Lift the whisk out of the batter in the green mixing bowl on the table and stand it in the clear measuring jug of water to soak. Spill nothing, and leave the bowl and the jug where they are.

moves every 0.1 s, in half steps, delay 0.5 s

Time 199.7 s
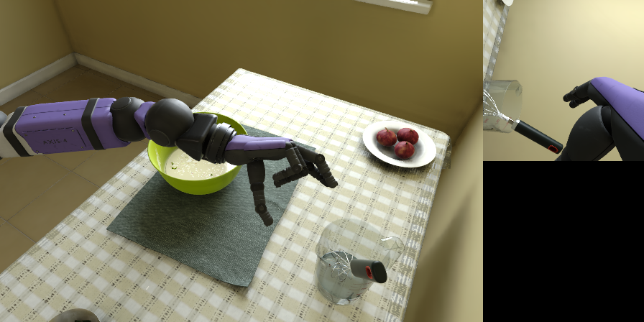C546 R517607327550552431586469539093t515490622i524604619m506605623r492531578l482532570e387593350

hold
hold
hold
hold
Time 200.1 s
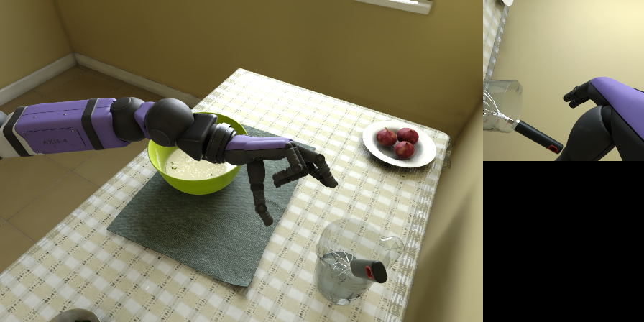C546 R517607327550552431586469539093t515490622i524604619m506605623r492531578l482532570e387593350

hold
hold
hold
hold
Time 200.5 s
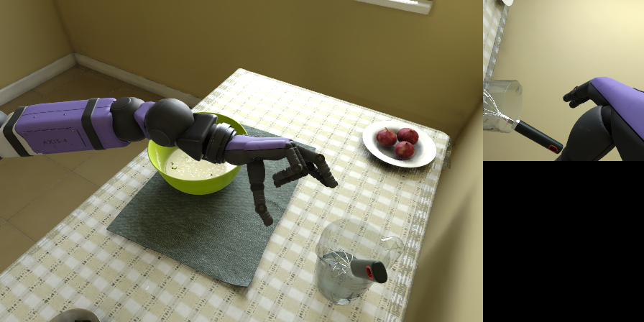C546 R517607327550552431586469539093t515490622i524604619m506605623r492531578l482532570e387593350

hold
hold
hold
hold
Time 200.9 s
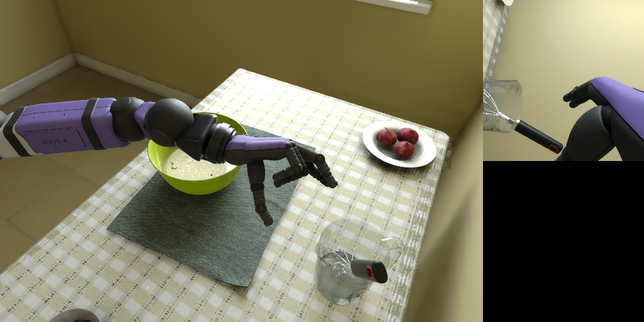C546 R517607327550552431586469539093t515490622i524604619m506605623r492531578l482532570e387593350

hold
hold
hold
hold
